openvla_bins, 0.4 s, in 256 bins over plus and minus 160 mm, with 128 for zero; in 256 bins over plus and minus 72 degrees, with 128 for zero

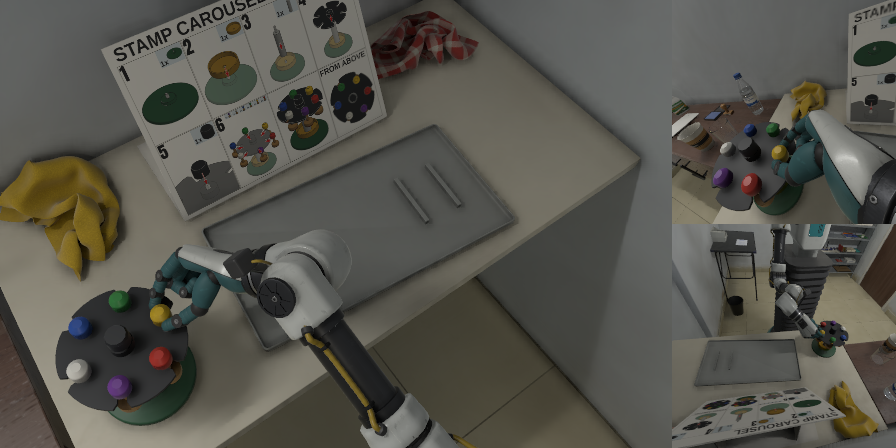R -222 113 791, -66 71 24, -60 -69 41, 11, tips 15 28 124, 15 63 125, 6 45 63, -10 42 56, -22 42 51. Base. Camera 885, 2 -52 -85

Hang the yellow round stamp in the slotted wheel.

128 129 128 128 128 128 28 127 115 131 126 140 132 128 128 128 128 128 128 128 128 128 128 128 128
